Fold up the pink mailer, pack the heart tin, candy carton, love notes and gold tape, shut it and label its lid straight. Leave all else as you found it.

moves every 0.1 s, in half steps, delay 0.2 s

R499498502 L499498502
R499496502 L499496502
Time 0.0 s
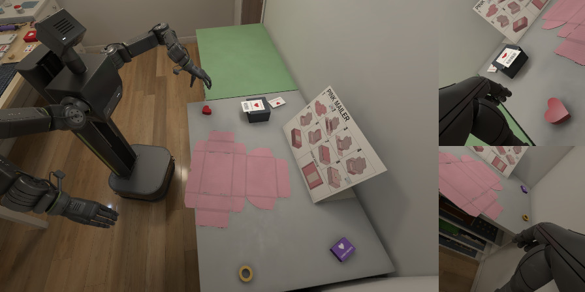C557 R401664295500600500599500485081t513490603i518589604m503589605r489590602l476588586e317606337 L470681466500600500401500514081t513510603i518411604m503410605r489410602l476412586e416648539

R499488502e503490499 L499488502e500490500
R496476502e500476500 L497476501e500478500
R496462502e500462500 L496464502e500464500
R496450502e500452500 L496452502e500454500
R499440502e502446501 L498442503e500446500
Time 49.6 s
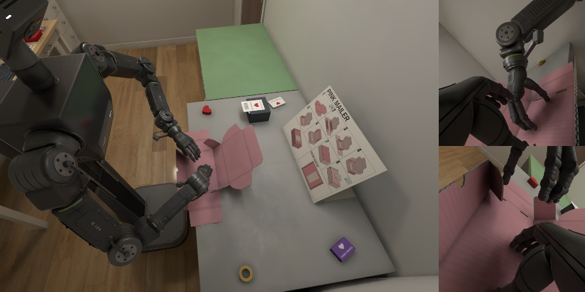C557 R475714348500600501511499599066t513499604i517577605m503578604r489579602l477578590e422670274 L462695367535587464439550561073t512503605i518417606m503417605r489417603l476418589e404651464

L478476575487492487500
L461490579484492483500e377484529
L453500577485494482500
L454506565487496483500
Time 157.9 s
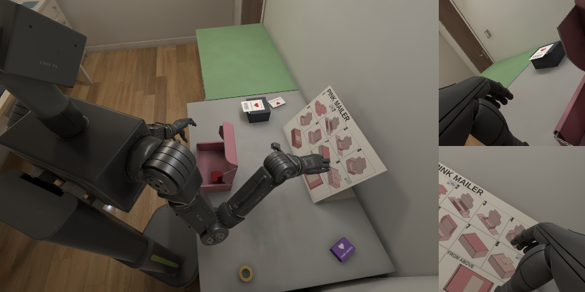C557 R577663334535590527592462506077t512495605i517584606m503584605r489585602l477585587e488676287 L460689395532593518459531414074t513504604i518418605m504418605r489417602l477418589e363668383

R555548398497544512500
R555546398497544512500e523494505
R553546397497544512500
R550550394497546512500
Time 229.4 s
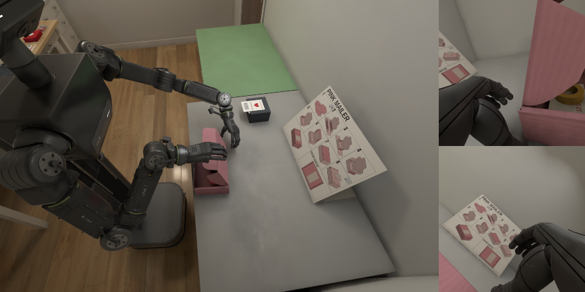C557 R491651342552585513582447519058t512504605i518574605m503575605r490575602l477576591e411674284 L503704390474584453435521573073t512504604i518418605m503418605r489417602l477420590e431653444

R493504639 L478514482
R492500614500498496500 L483512485
R493498570
hold
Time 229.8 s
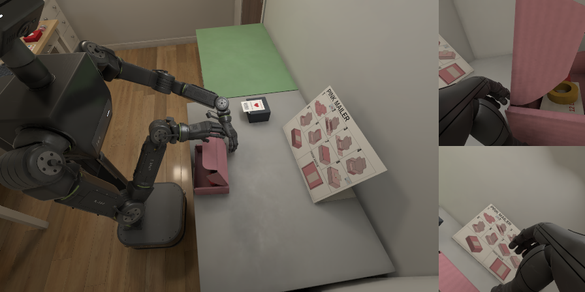C557 R491653366554583512581445519058t512504605i518574605m503575605r490575602l477576591e414676304 L501707386475585453435521573073t512504604i518418605m503418605r489417602l477420590e429655443

R497498505 L496498495
hold
hold
R490518501500500504500
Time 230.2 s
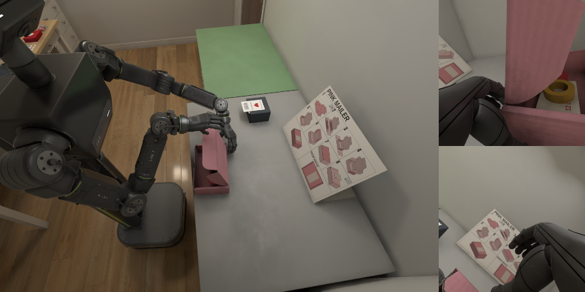C557 R490652372555583513580444520058t512504605i518574605m503575605r490575602l477576591e414675311 L500708385475585453435521573073t512504604i518418605m503418605r489417602l477420590e429656443

R480538502500500507500
R468548502499500509500
R462546501499500509500
R458544500499500509500
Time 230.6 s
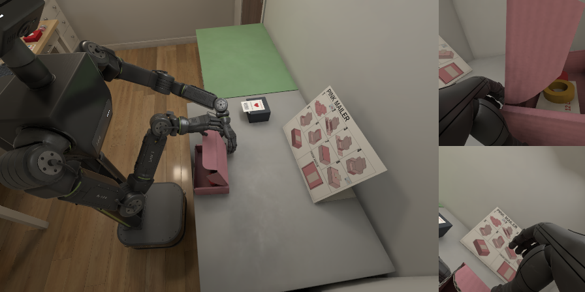C557 R489656372552584513582446520058t512504605i518574605m503575605r490575602l477576591e413676311 L500708386475585453435521573073t512504604i518418605m503418605r489417602l477420590e429656443

R457544502t501499500
R458544500499500506500
R460544497499500506500
R469548498498500508500e474506482
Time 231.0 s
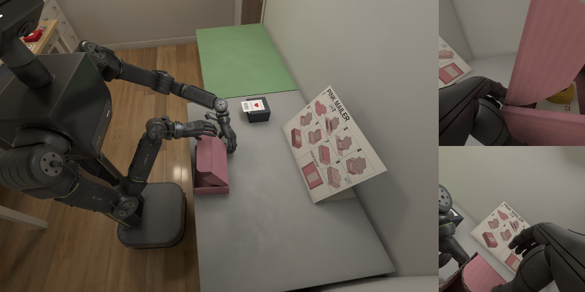C557 R482664373549586513584450520057t512505605i518574605m503575605r490575602l477576591e406678309 L500708385475585453435521573073t512504604i518418605m503418605r489417602l477420590e429656443

R477552500498500508500
R493556500498500511500
R507558500497500512500
R521552501497500512500
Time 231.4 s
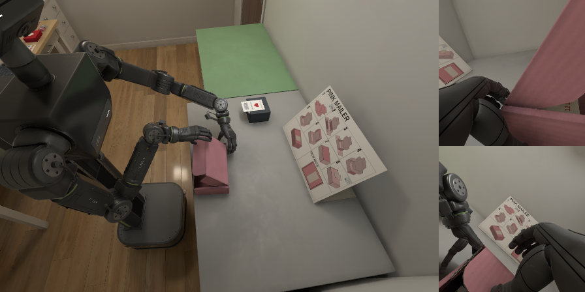C557 R477672373545589511586454521057t512505605i518574605m503575605r490575602l477576591e401679306 L500708385475585453435521573073t512504604i518418605m503418605r489417602l477420590e429656443

R527542502498500511500t501499500
R524532503
R516526500498500503500
R504526498498500503500t500502500
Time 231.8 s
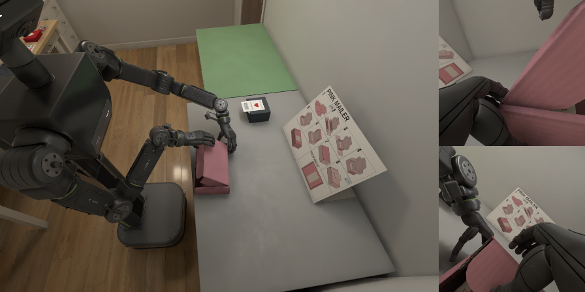C557 R480681373538592510589460521060t513502604i518574605m503575605r490575602l477576591e401679306 L500708386475585453435521573074t512504604i517417605m503418605r489417602l477420590e429656443

R494530499499500506500t500503500
R489534498499500506500t500504500 Li501501501
R487536499498500508500t500505500
R487536499498500511500
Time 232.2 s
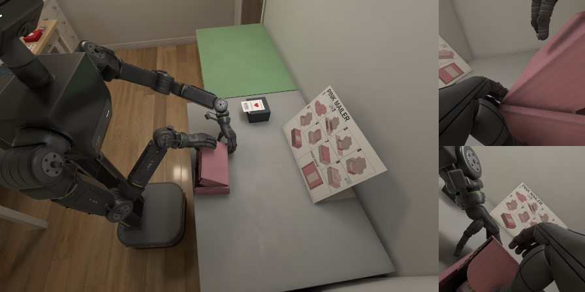C557 R480685373535593509591464522061t513501604i518574605m503575605r490575602l477576591e401679307 L500708385475585453435521573074t512504604i517417605m503418605r489417602l477420590e429656443

R485534498497500512500l500501500
R484528495496500519500 Li501502500
R485524493494500525500t499502501i499500500m500502500r500503500l500502499e513498506
R485518491492500528500t499501501
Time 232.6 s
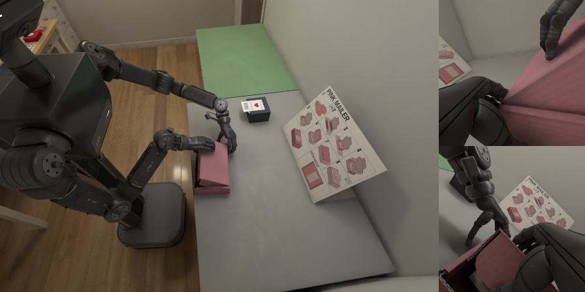C557 R478691373529595508593470522061t513502604i518577605m503576605r490575602l476577591e400679307 L500708385475585453435521573074t512504604i517417605m503418605r489417602l477420590e429656443

R483514490493500526500m500502500l500502499
R477512491494500522500t499500501i500503501m500504501r500504500l501502499 Li501503501
R470518491495500516500t499497500m500501501
R468526495t500494499i499499501m500500501r500504500l500502499
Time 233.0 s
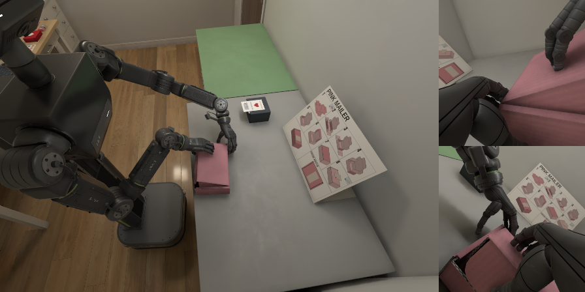C557 R475693372516599505596483523067t513502605i518582604m503582604r490578602l476579590e401679308 L500708386475584453434521573074t512504604i518417605m503418605r489417602l477420590e429656443

R468536495497500510500t500495500i499496502r500503500l500502499
R470544496t500496500i499492503m501492502
R472548497i500486505m501486504l500501500
R477546495m501483504r501492502
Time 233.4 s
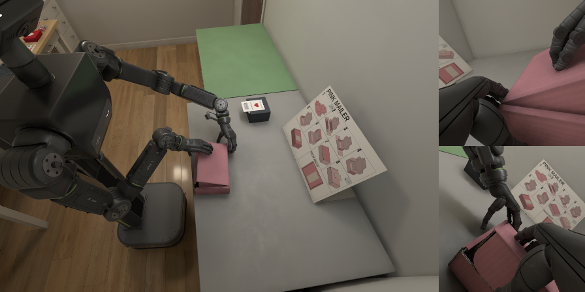C557 R471694372515599504596485523081t512496605i517596601m503596602r489590600l477581589e399679308 L500708385475585453434521573074t512504604i518417605m503418605r489417602l477420590e429656443

Ri501479507m502479505
Ri501476508m502476505r501485504l500502499
R486540496i501472508m502472505r501483505
Ri501469508m502469505r502481505
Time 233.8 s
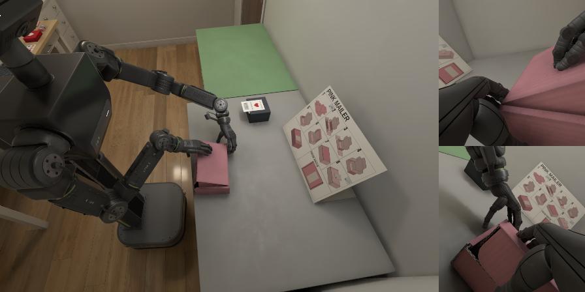C557 R470696372518598504596482522081t512495605i517600599m503601601r489595599l477582589e397679306 L499708385475585453434521573073t512504604i518418606m503418605r489417602l477420590e429656443

Ri500466508m501467504r502480505
Ri500463506m501464503
R481528493497498517500i500461505m501462502r501479504 L508492510i499499499
R500500500500500500500t500498499i500463505m501463501l500501499 L498500499i499498499
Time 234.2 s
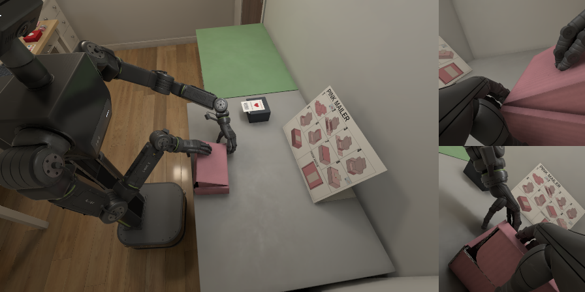C557 R470695372519598504595480522081t512495605i517597601m503598602r489592600l477584588e396680306 L499708385475585453435521573073t512504604i518419606m503418605r489417602l477420590e429656443

R503502499i500467504m501466500 L498502496
Ri499474503r500494501 Li500499500
Ri499484501m500484498r500507500l500499501
Ri499489501m500488499r499512499l500499501
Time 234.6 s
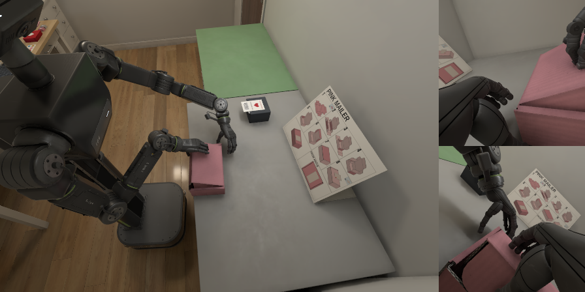C557 R471693372523597506594476522067t512493604i518573607m504573606r490572604l477585587e396680305 L500708386475585453435521573073t512504604i518418605m503418605r489417602l477419589e429656443

Ri500492500m500491499r499512498
Ri500495501m500494500l500501499
Ri500498500m500496500r500504499
Ri499500500m500498500
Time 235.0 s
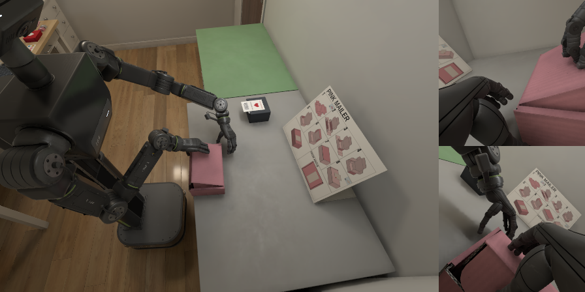C557 R471693372522597506595477522067t512493604i518572608m504572606r489584603l477584588e396680306 L499708386475585453435521573073t512504604i518418605m503418605r489417602l477419589e429656443

Ri500501499m500501500
Ri500503499m500503500
Ri500504499m500504500
Ri500504500m500505501
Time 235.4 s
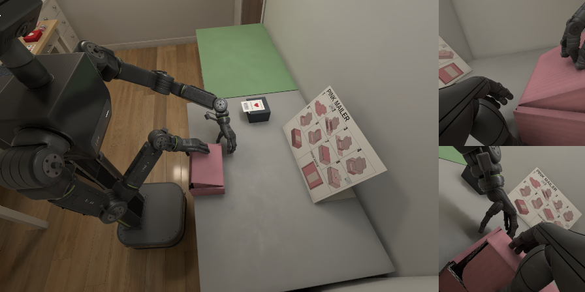C557 R470693372522597505595478522070t512493604i518576607m504575605r489586602l477583588e396680306 L499708385475585453435521573073t512504604i518418605m503418605r489417602l477419589e429656443

R498510499i500503500m500504501
Ri500502500m500503501
Rt500503501m500499500r500497500l499501500 L492500498
Rt500508502i500501500m500500499r500496500l499498501 L483502494
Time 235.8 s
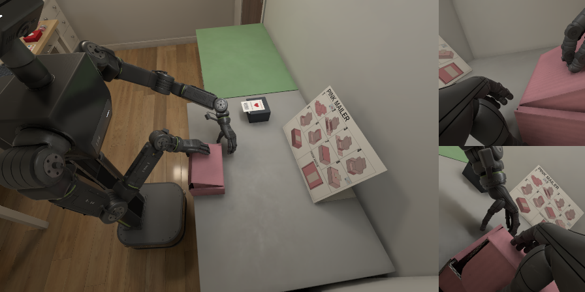C557 R470695372520598505595479522079t513491603i518584606m504583606r489587602l477583588e396680306 L500708385475585453435521573073t512504604i518418605m503418605r489417602l477419589e429656443

Rt500514502i500499500m500498499r500495500 L475502492500498500500
Rt500513502 L468502490
R498496499t500510501i500496501m500497500r500498500 L470502491502498501500
R499486497i500497501r500498500
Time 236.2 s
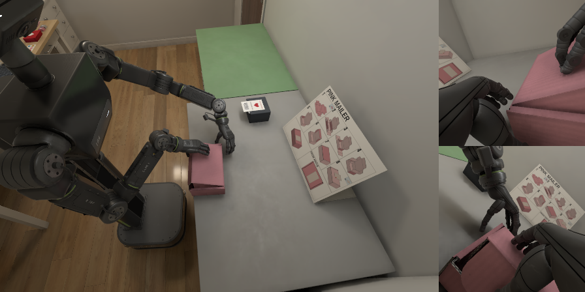C557 R470695372519598505595480522077t513495604i517586605m503584605r490582602l476581589e396680306 L497708385475585453434521572073t512504604i518418605m503418605r489417602l477419589e427656444

R502478497501498498500i500495502m500495501l500499501
R507476497502496492500t499507501i500494502r500498500
R511482497503496488500
R515494498503498488500l500499500
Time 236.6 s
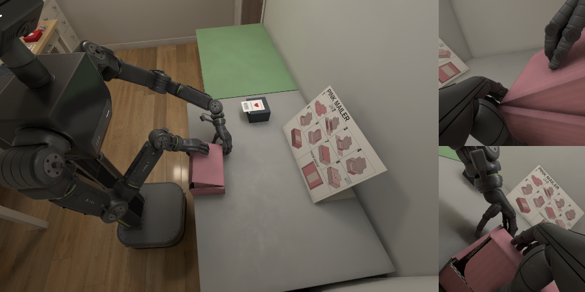C557 R470693372520598505595480523071t513499604i517583606m503581605r490580602l476581589e397680306 L494708384475585453434520572074t512504604i518417605m503418605r489417602l477419589e424657446

R517502499503498490500t500507501i500501500r500499500
hold
R498500499500500500500l500502499
R494498499 Li501503501
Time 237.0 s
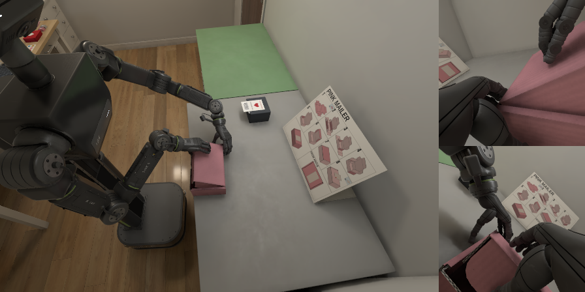C557 R473691372525596507593474524067t513500605i517581607m503579606r490578602l477577591e397679305 L494708384475585453434520572074t512504604i517416605m503418605r489417602l477419589e424657447

hold
Rt500505500
hold
hold
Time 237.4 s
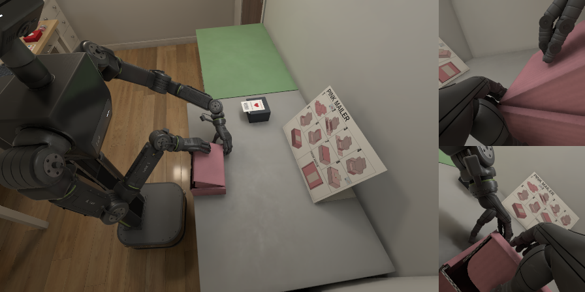C557 R473691372525597506594474524066t513502605i517581607m503579606r490578602l478576591e397679305 L494708384475585453433520572074t512504604i517416605m503418605r489417602l477419589e424657446

Ri500499500 Li502504500
R501504498t500505501r500499500 Li502504501
R504510500501500498500t500505500 L497500501
R504518500t500506500l499502499 L498500503
R500520500499500502500m500499500 Li502505501
R494520499499500506500 Li501505501
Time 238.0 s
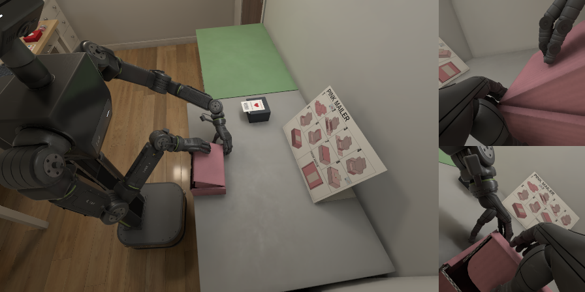C557 R473692372525597507594474524065t513502605i517580607m503579606r490578602l478576591e397679305 L494708384475585453433520572074t512504604i518416605m503418605r489417602l477419589e424657446

R489520498498500511500
R488518497498500511500i500497500m500498500r500499500l500502499 Li501506501
R491514499498500508500m500497500
hold
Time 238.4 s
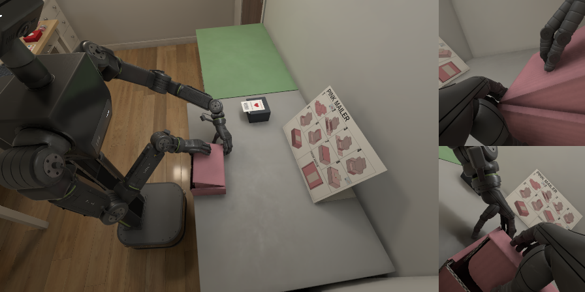C557 R472694372523597506594476524066t513503605i517582606m503580606r490577602l477575592e397680305 L494708384475585453433520572074t512504604i518416605m503418605r489417602l477419589e424657447

Rt500507500i500497500m500497500 Li500506501
hold
hold
R497502498499500506500
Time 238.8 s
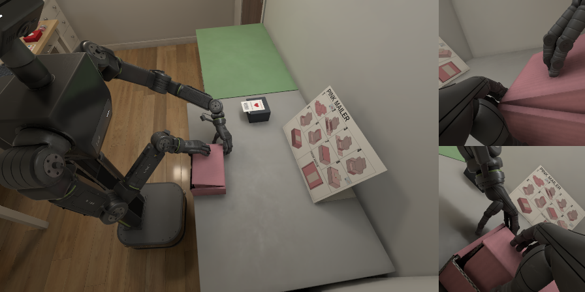C557 R472696372520598505595479524066t513502605i518581606m503581605r490577602l478575592e397680305 L494708384475585453433520572074t512504604i518417605m503418605r489417602l477419589e424657447

R498502496497500510500r500499500l499503499
R498500496497502512500t500504500r500501500l499504499
R496500495496502514500t499498500i500499500m500499500r500504500l499506498 Li500506501
R494504494497502512500t499494500i500501500m500501500r500506500l499506497
R490510494497500510500i500501500m499500500
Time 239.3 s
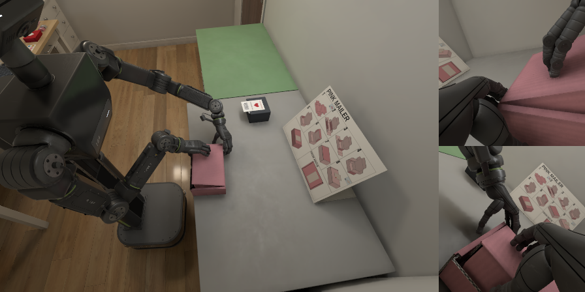C557 R471696372517598504595483524067t514502605i518582605m504582605r490576602l477576591e397679306 L494708384475585453433520572074t512504604i518417605m503418605r489417602l477419589e424657447

R488520493498500508500t499495500i500502500m499501501r500504500l500504498 L497500498
R489524496
R490528497t500499500
R492526498i500499500 Li501503500
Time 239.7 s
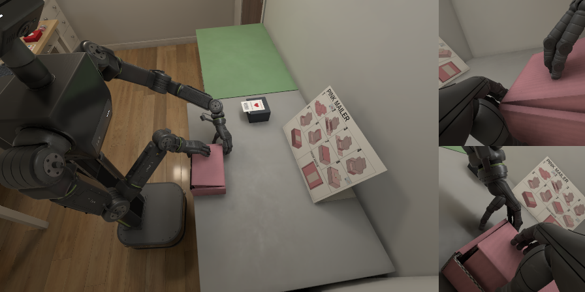C557 R470697371512599503596488524075t513496605i518584605m504584605r490582602l477580590e398679307 L494709385475585453434520572073t512504604i518419606m503418605r489417602l477419589e424657447

R495520497
Li501502500
Rm500497501 Li500501501
hold
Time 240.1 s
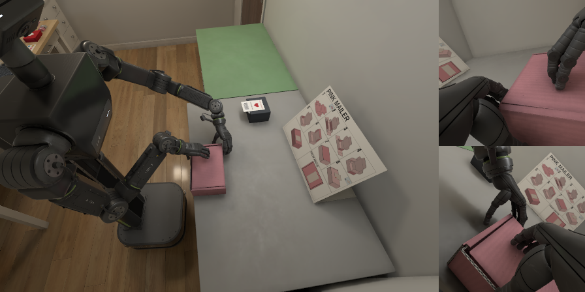C557 R469700371511599503596489524077t512495605i518583605m503585605r490584602l477582589e396680306 L494709385475585453434520572072t512504604i518420605m503418605r489417602l477419589e424657447

Rm500496501 Li500501501
hold
R494494491500500500500 L509492505i501500500
R490470482502500492500m500495501 L524482519
R487450459505500484500 L528468531
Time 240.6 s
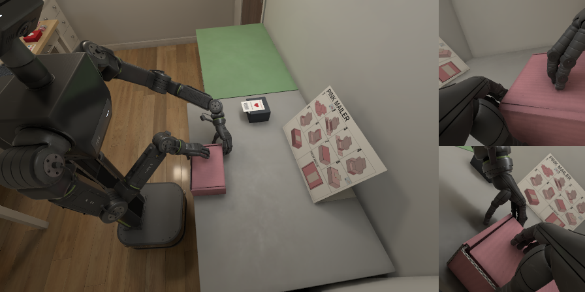C557 R469700371512599503596488524076t512495605i518583605m504585605r490584602l477582589e396680306 L494709385475585453434520572073t512504604i517419606m503418605r489417602l477418589e424657446

R486442431506500478500m500500499e473498428 L516456540501502498500i500499499
R481448407507500474500m500502500e462492400 L493442547i499498499
R474454393508500472500 L466428552
R469460388508500472500 L448418555
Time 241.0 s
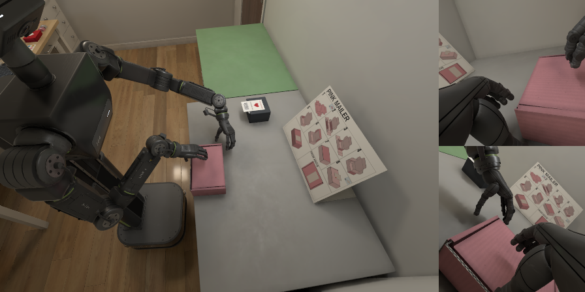C557 R468693363521598505595479523074t512495605i518583605m503581605r490584602l477582589e393680300 L498703390475585453434520572073t512504604i518419606m503418605r489417602l477418589e426655447

R470462384506500471500m500501500 L439414554
R476468401506500475500 L448428543
R486480438 L467456524
L485480510
